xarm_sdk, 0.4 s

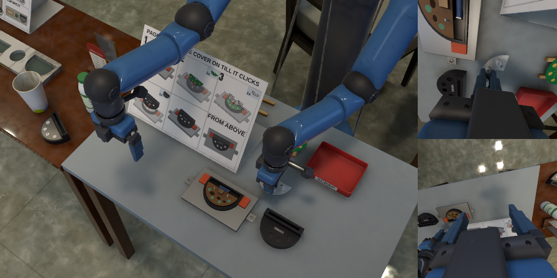R 723 -233 1041, 0 0 -100, 0 -100 0, 94. L 520 93 849, 0 0 -100, -100 0 0, 11. Camera 1107 329 1995, -45 -34 -83, -57 82 -3
right.set_servo_cartesian([722.6, -233.3, 1041.4, -180.0, 0.0, 0.0])
right.set_gripper_position(850)
left.set_servo_cartesian([519.6, 92.7, 849.3, -179.9, 0.0, -89.9])
left.set_gripper_position(100)

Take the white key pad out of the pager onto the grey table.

right.set_servo_cartesian([723.5, -233.2, 1040.5, -180.0, 0.0, 0.0])
left.set_servo_cartesian([515.5, 93.9, 834.7, -180.1, 0.1, -89.9])
left.set_gripper_position(70)
